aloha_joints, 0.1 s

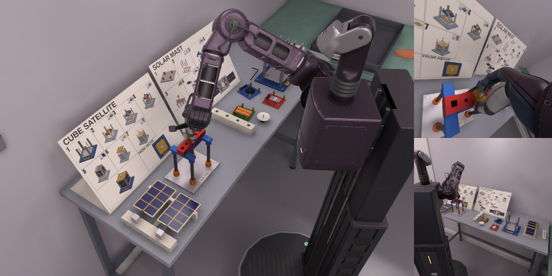R joints 123 10 -139 110 98 -77 160, 454 -113 186, 0 0 -100, 23 -97 0, 25, tips 11 20 104, 21 57 105, 5 58 105, -8 34 49, -18 33 45. Torso joints 735. Base. Camera 347 788 1099, 4 -70 -71, -100 -6 0
[2.141, 0.170, -2.433, 1.914, 1.719, -1.351, 2.788, 0.31, 0.011, 0.020, 0.104, 0.021, 0.057, 0.105, 0.005, 0.058, 0.105, -0.008, 0.034, 0.049, -0.018, 0.033, 0.045, 0.735, 0.000, 0.000, 0.000]

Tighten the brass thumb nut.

[2.189, 0.206, -2.462, 2.055, 1.504, -1.245, 2.651, 0.40, 0.011, 0.016, 0.104, 0.021, 0.060, 0.105, 0.005, 0.062, 0.105, -0.008, 0.034, 0.050, -0.018, 0.033, 0.044, 0.735, 0.000, 0.000, 0.000]
